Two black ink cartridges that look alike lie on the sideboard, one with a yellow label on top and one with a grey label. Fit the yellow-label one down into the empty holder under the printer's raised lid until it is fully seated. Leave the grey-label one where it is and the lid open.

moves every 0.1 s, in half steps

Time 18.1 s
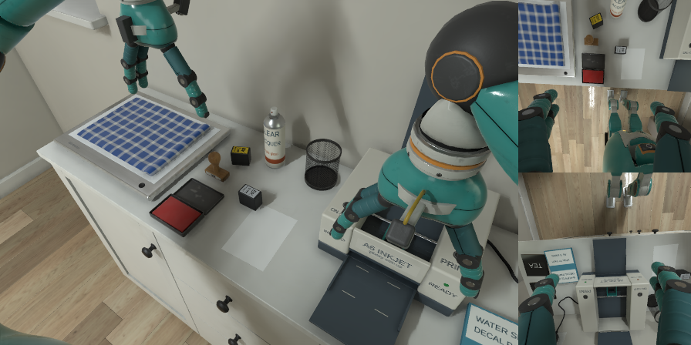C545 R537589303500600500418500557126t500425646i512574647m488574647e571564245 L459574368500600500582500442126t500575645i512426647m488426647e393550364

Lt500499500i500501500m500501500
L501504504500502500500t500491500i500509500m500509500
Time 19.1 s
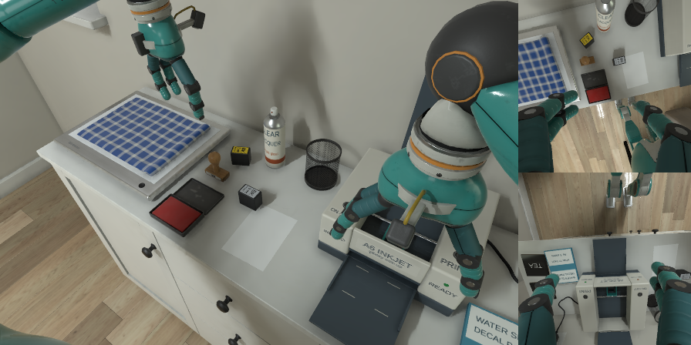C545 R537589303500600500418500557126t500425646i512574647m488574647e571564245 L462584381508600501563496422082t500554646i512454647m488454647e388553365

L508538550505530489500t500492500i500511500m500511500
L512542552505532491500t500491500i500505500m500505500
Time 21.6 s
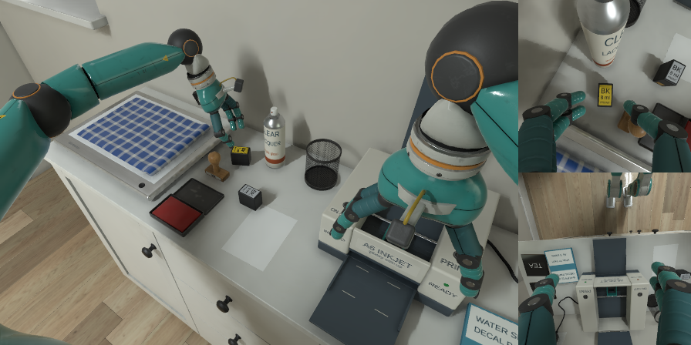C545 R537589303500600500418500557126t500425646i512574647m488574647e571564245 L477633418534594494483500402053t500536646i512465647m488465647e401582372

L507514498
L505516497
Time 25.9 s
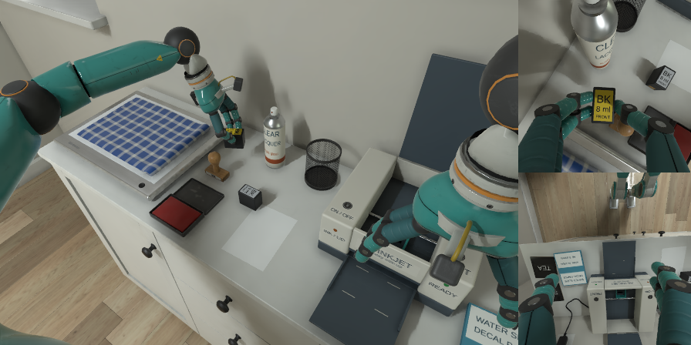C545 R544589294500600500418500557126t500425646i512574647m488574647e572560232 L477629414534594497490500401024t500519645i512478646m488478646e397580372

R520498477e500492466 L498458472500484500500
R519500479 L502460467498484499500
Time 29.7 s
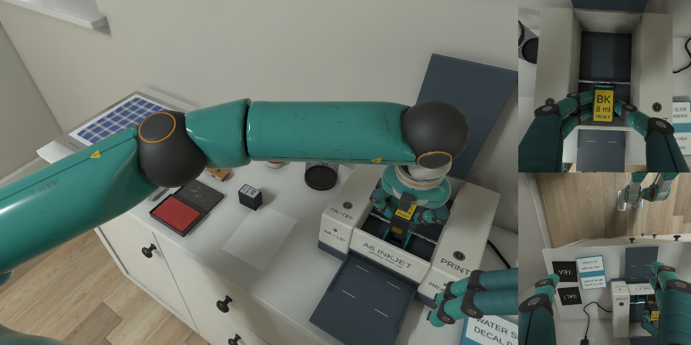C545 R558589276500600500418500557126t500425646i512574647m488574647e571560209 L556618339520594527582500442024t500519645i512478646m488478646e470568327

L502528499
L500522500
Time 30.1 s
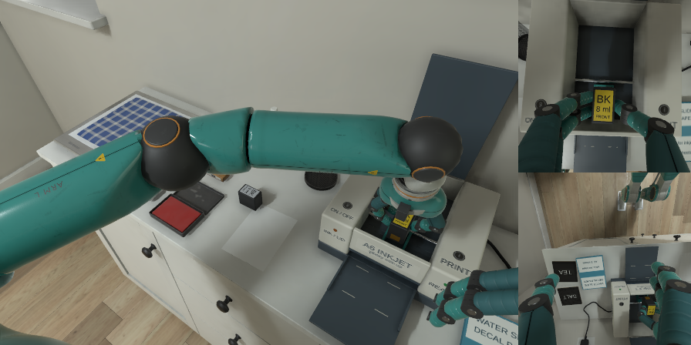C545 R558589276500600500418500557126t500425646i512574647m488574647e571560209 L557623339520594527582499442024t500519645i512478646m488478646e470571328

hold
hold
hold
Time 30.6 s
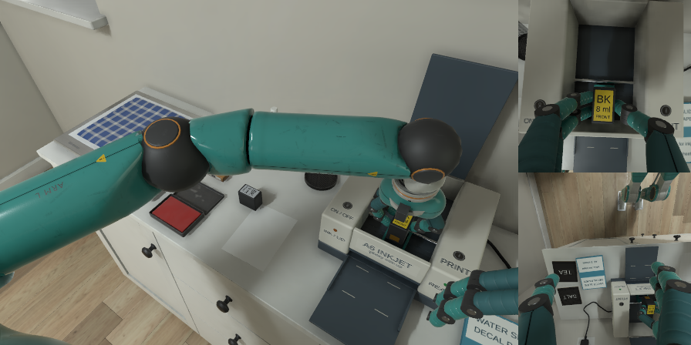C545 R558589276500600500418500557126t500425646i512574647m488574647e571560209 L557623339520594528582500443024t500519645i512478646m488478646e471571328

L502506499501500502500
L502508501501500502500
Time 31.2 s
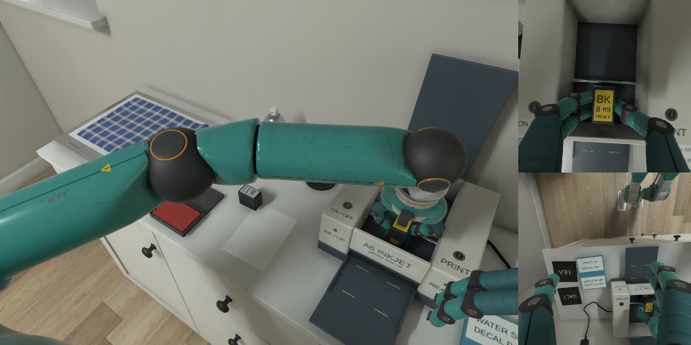C545 R558589276500600500418500557126t500425646i512574647m488574647e571560209 L557626339518594529582502443024t500519645i512478646m488478646e472573325

L500510500
L500508500
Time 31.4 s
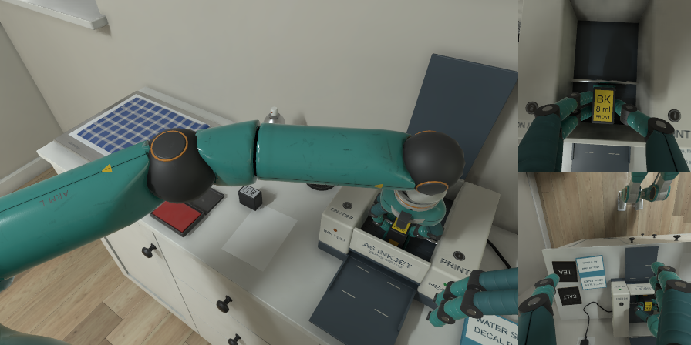C545 R558589276500600500418500557126t500425646i512574647m488574647e571560209 L557627339518594529582502443024t500519645i512478646m488478646e472574326

L500508500
L500506500
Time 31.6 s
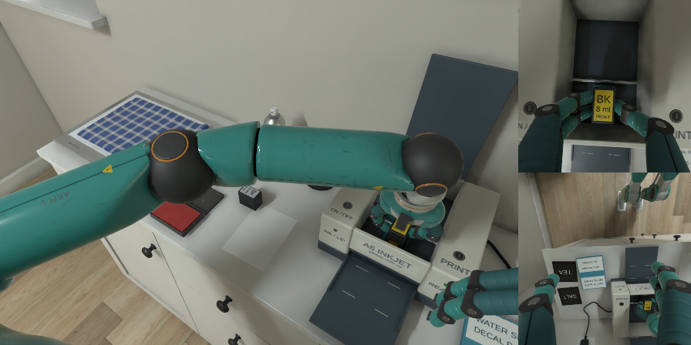C545 R558589276500600500418500557126t500425646i512574647m488574647e571560209 L557628339518594529582502443024t500519645i512478646m488478646e472574326

L501506498
L501508498
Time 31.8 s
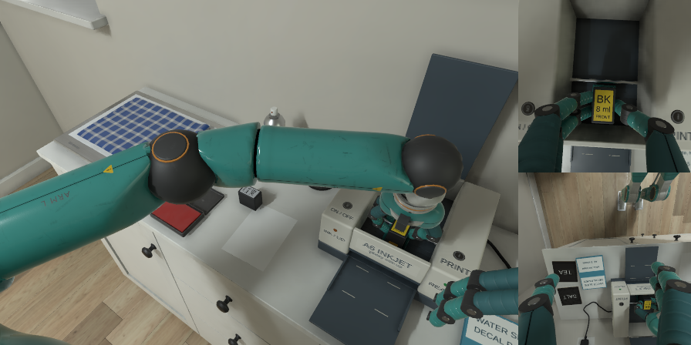C545 R558589276500600500418500557126t500425646i512574647m488574647e571560209 L557628339518594529582502443024t500519645i512478646m488478646e472574326

L500508500
L500506500
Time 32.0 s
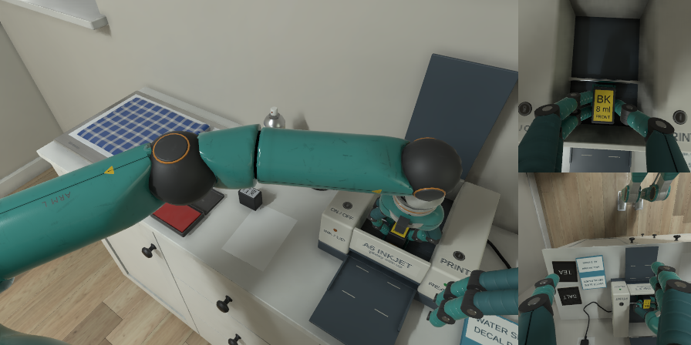C545 R558589276500600500418500557126t500425646i512574647m488574647e571560209 L557629339518594529582502443024t500519645i512478646m488478646e472575326

L500506500
L501506498
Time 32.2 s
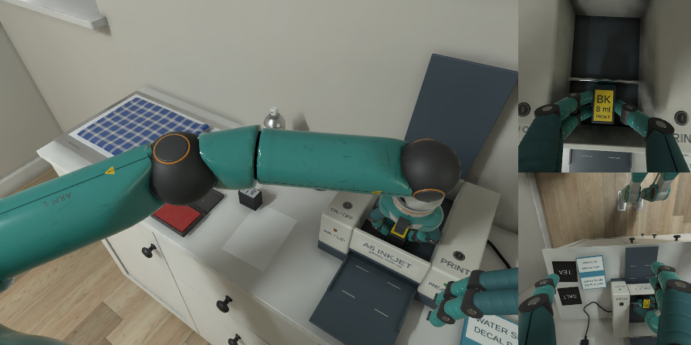C545 R558589276500600500418500557126t500425646i512574647m488574647e571560209 L557630339518594529582502443024t500519645i512478646m488478646e472575326

L502506499
L502504501
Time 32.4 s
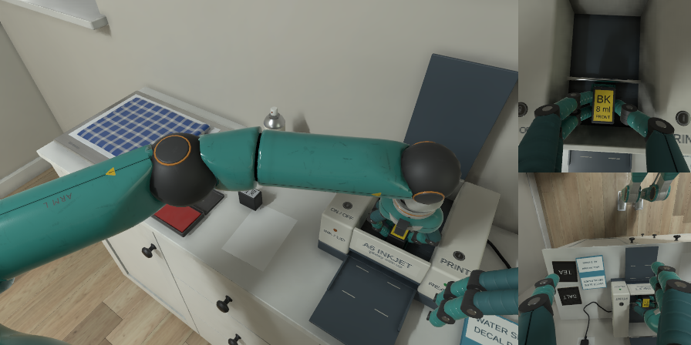C545 R558589276500600500418500557126t500425646i512574647m488574647e571560209 L557631339518594529582502443024t500519645i512478646m488478646e472576326

L500504500
L500504500
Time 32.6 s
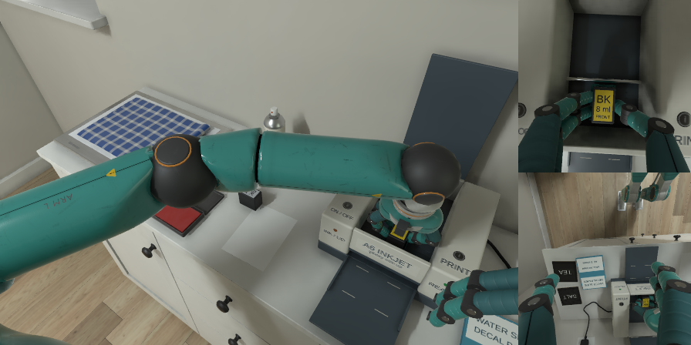C545 R558589276500600500418500557126t500425646i512574647m488574647e571560209 L557631339518594529582502443024t500519645i512478646m488478646e472576326

L499504502
hold
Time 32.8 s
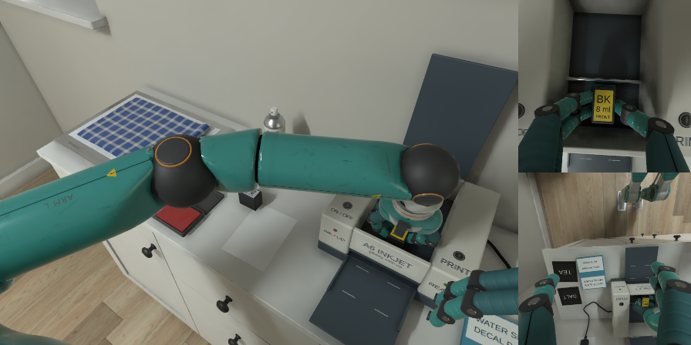C545 R558589276500600500418500557126t500425646i512574647m488574647e571560209 L557632339518594529582502443024t500519645i512478646m488478646e472576326

L500502500
L500504500
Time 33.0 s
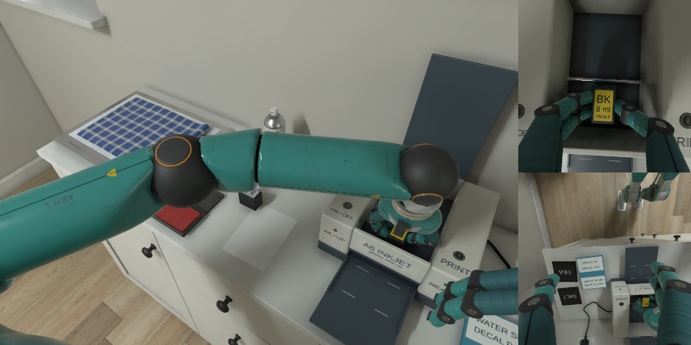C545 R558589276500600500418500557126t500425646i512574647m488574647e571560209 L557632339518594529582502443024t500519645i512478646m488478646e472576326

L500506500
hold
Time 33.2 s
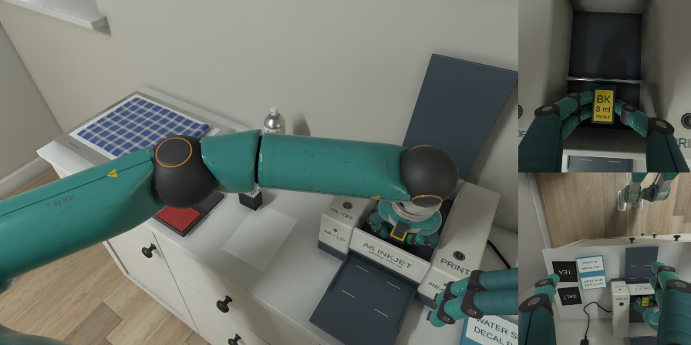C545 R558589276500600500418500557126t500425646i512574647m488574647e571560209 L557632339518594529582502443024t500519645i512478646m488478646e472576326

L500502500
L500504500
hold
Lt500478491i500520493m500520493
L500504500
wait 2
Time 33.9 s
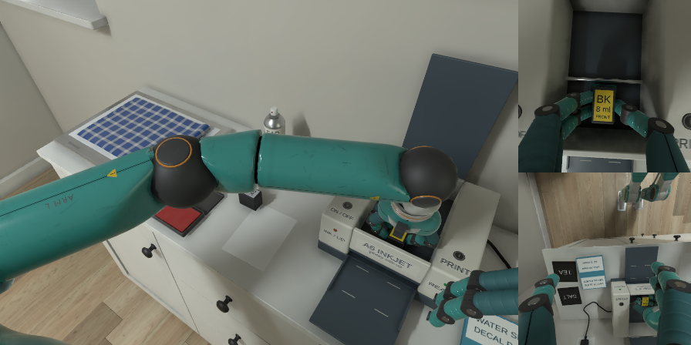C545 R558589276500600500418500557126t500425646i512574647m488574647e571560209 L557633339518594529582502443024t500519645i512478646m488478646e472576326

L500508500
L500510500
L500512500
L500514500
hold
L500516500
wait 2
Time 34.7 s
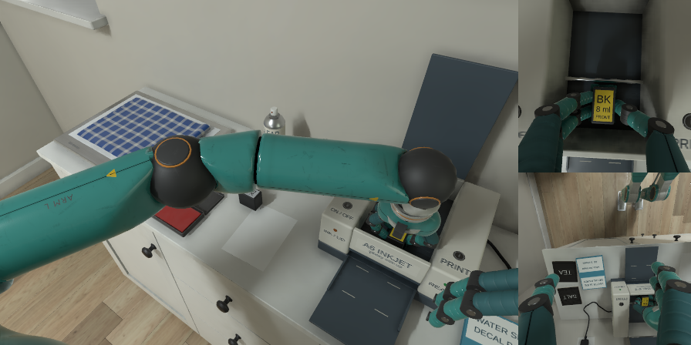C545 R558589276500600500418500557126t500425646i512574647m488574647e571560209 L557633339518594530582502443024t500519645i512478646m488478646e472577326

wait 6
L500512500t500489496i500510497m500510497
L500508500t500499500i500501500m500501500
Lt500501500i500499500m500499500
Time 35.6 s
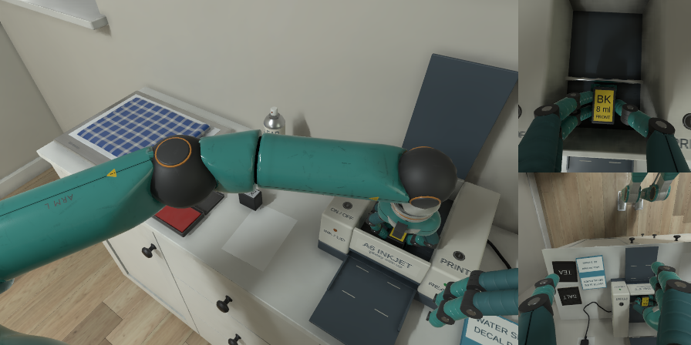C545 R558589276500600500418500557126t500425646i512574647m488574647e571560209 L557633339518594530582502443025t500520645i512478646m488478646e472577326

Lt500502500i500497500m500497500
Lt500503500i500496500m500496500
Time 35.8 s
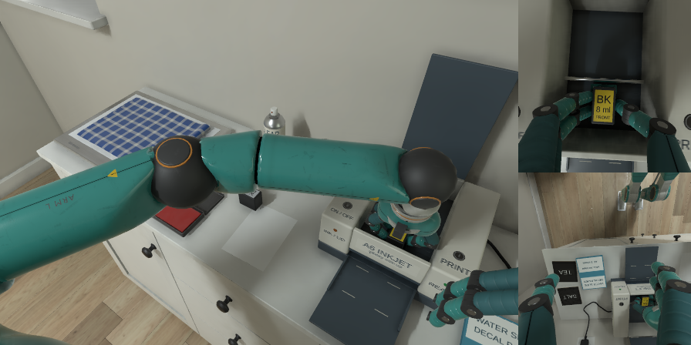C545 R558589276500600500418500557126t500425646i512574647m488574647e571560209 L557633339518594529582502443028t500522645i512476646m488477646e472577326

Lt500509500i500493500m500492500
Lt500509500i500495500m500491501
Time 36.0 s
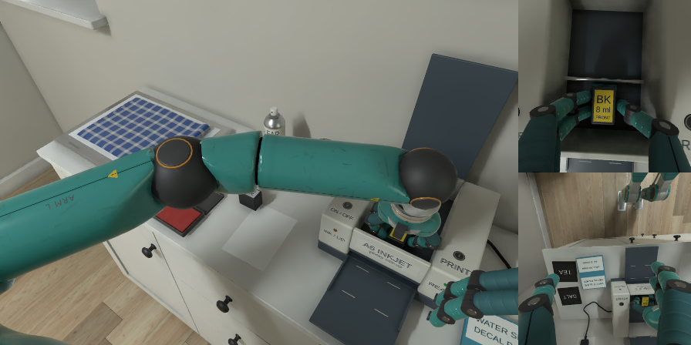C545 R558589276500600500418500557126t500425646i512574647m488574647e571560209 L557633339518594529582502443037t500527645i512472646m488474646e472577326

L500502500t500506500m500490501
L500492500m500497501
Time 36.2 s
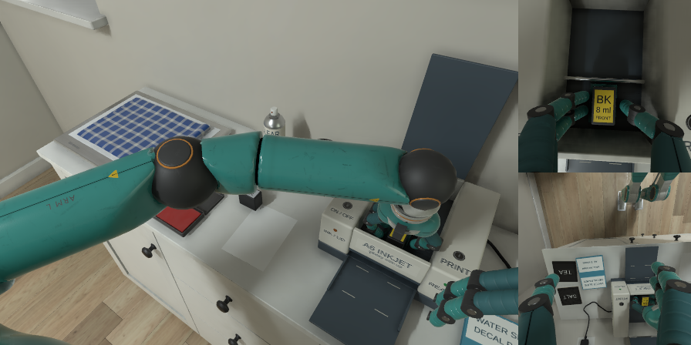C545 R558589276500600500418500557126t500425646i512574647m488574647e571560209 L557633339518594529582502443044t500531645i512470646m488468646e472577326

L500482500m500501500
L501474502
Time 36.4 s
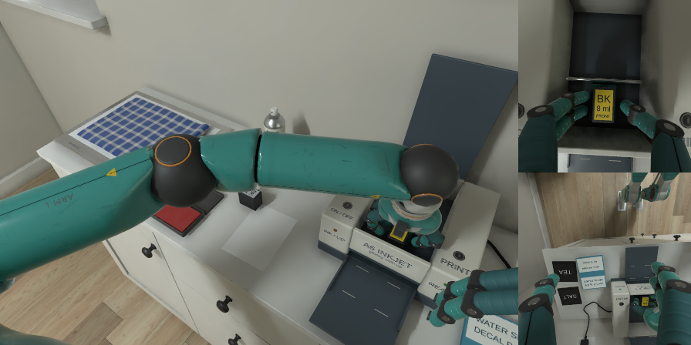C545 R558589276500600500418500557126t500425646i512574647m488574647e571560209 L557631339518594529582502443044t500531645i512470646m488469647e472576326

L501468502m500502500
L500462500
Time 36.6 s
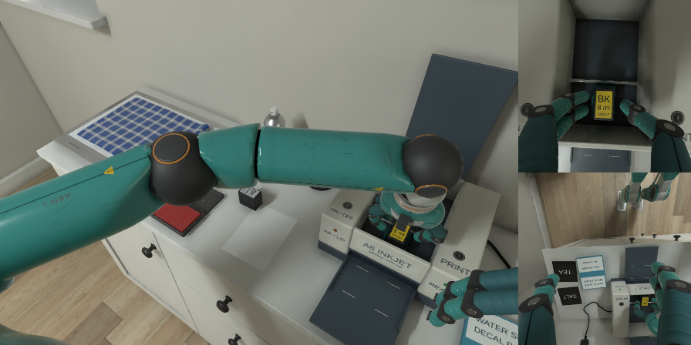C545 R558589276500600500418500557126t500425646i512574647m488574647e571560209 L558627339518594529582502443044t500531645i512470646m488470646e472574325

L499458502
L496452501
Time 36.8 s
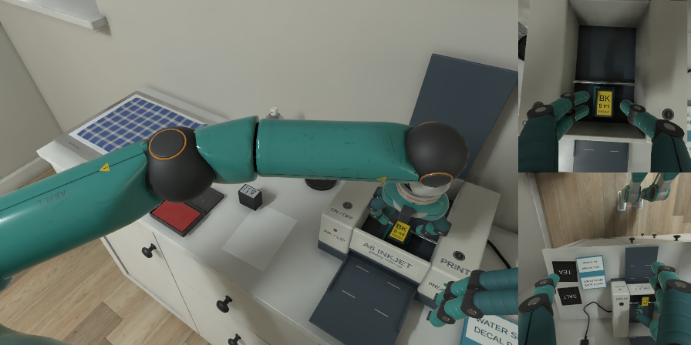C545 R558589276500600500418500557126t500425646i512574647m488574647e571560209 L557623340518594529582502443044t500531645i512470646m488470647e472572325

L490448499
L483448501
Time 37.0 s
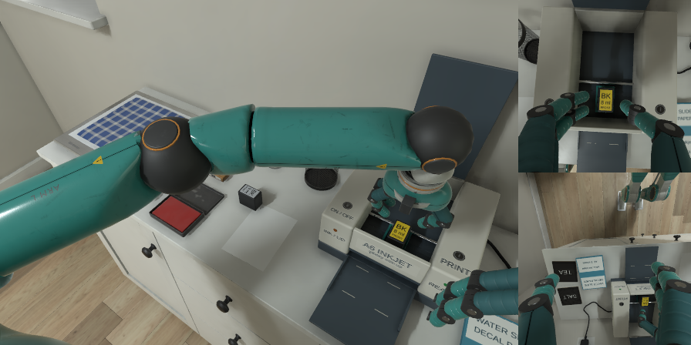C545 R558589276500600500418500557126t500425646i512574647m488574647e571560209 L557618339518594529582502443044t500531645i512470646m488470647e471569325

L474448503
L462454501
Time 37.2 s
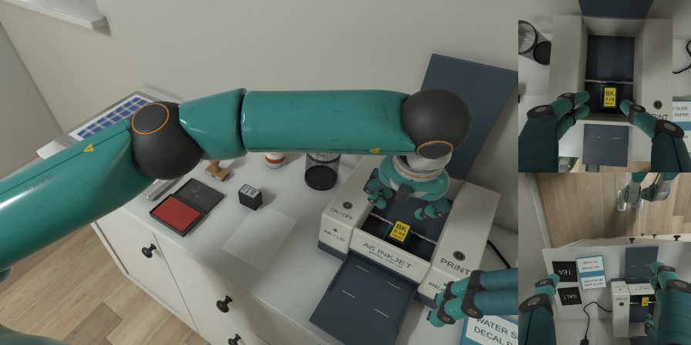C545 R558589276500600500418500557126t500425646i512574647m488574647e571560209 L553611340518594529582502443044t500531645i512470646m488470647e469565328

L452458500
L445466502
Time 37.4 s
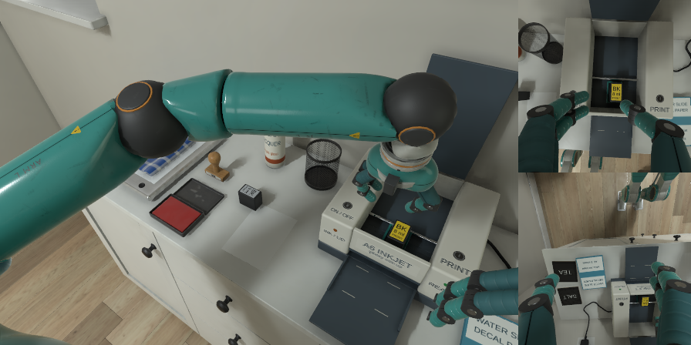C545 R558589276500600500418500557126t500425646i512574647m488574647e571560208 L547607340518594530582502443044t500531645i512470646m488470647e465561334

L439474503
L436482504
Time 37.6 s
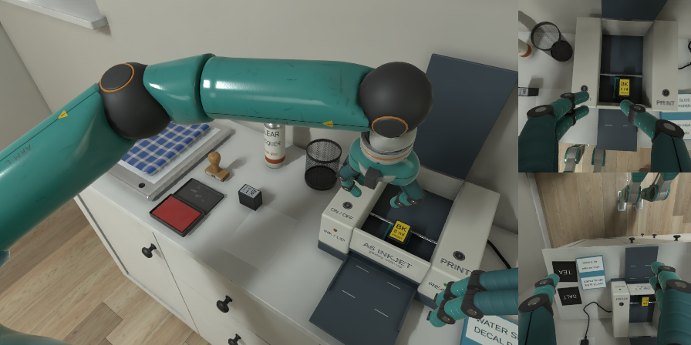C545 R558589276500600500418500557126t500425646i512574647m488574647e571560208 L541605340519594530582502443044t500531645i512470646m488470647e459559340

L436486504498500501500
L436488506
